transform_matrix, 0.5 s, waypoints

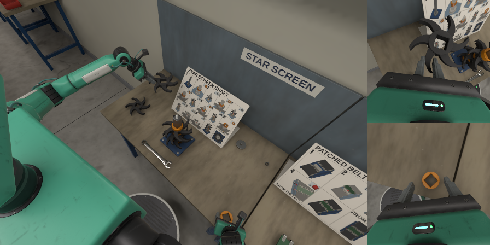R 328 -380 66, 49 13 -86, 25 -97 -1, 80. L 668 300 253, 43 -40 -81, -68 -73 0, 20. Base. Camera 147 -255 956, 46 30 -83, 57 -82 2
right matrix: 0.832 0.252 0.495 0.328 0.213 -0.968 0.134 -0.380 0.512 -0.006 -0.859 0.066; gripper: 0.080
left matrix: 0.593 -0.680 0.431 0.668 -0.548 -0.734 -0.401 0.300 0.589 0.002 -0.808 0.253; gripper: 0.020
base: 0.000 0.000 0.000

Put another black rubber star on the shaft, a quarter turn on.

left matrix: 0.188 -0.973 0.136 0.599 -0.779 -0.232 -0.583 0.158 0.599 0.003 -0.801 0.322; gripper: 0.000
